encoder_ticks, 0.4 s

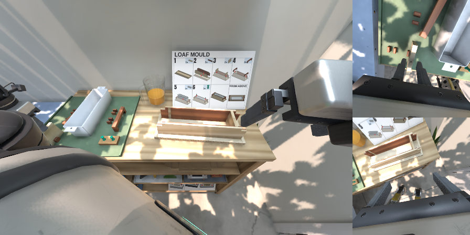R joints -38 147 77 133 -69 69 -104, 313 -58 318, 38 14 -91, 34 -94 0, 110. L joints 75 129 -98 91 -81 71 -10, 77 657 103, 0 0 -100, 50 -86 0, 28. Torso joints 459. Base. Head 30 48. Camera 108 39 480, 58 34 -74, 50 -87 0
1621,3719,2921,3558,1257,2827,861,110,2907,3518,935,3084,1129,2855,1934,28,459,0,0,2048,2390,2594

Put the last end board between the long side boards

1620,3720,2919,3560,1254,2825,864,110,2940,3492,854,3066,1113,2798,1938,28,460,0,0,2048,2390,2594
